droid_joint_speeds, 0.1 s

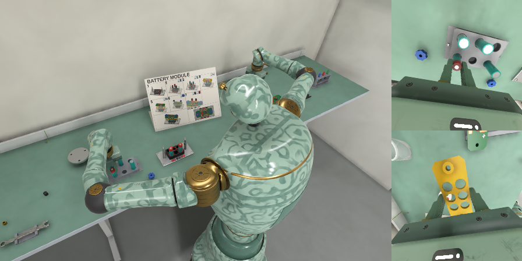R joints 121 84 -114 84 -123 109 -122, 419 -578 147, 0 0 -100, -100 4 0, 58. L joints 87 55 -87 87 116 -102 49, 526 353 70, 0 0 -100, -25 -97 0, 20. Torso joints 315. Base. Camera -180 536 966, 49 -51 -71, -70 -71 2

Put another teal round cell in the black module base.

[0.00, 0.01, 0.00, 0.00, 0.00, 0.00, 0.00, 0.57, 0.22, 0.06, 0.01, 0.09, 0.23, -0.26, 0.14, 1.00, 0.000, 0.000, 0.000, 0.00]
